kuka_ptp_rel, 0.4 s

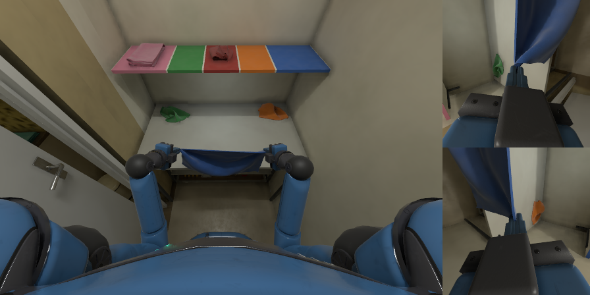R joints 5 -6 145 11 -93 -100, 478 -207 1052, 73 13 -67, 66 12 74, 3. L joints 7 -5 145 17 -94 -104, 478 203 1054, 72 -19 -67, -65 18 -74, 3. Torso joints 684. Base. Head 0 54. Camera 103 0 1600, 58 0 -81, 0 -100 0

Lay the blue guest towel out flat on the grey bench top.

R: PTP_REL {A1 -0.33, A2 -5.90, A3 -0.06, A4 -0.50, A5 4.08, A6 -0.79}
R: GRIP(0.0)
L: PTP_REL {A1 -0.39, A2 -5.94, A3 0.12, A4 -1.01, A5 3.71, A6 -1.35}
L: GRIP(0.0)
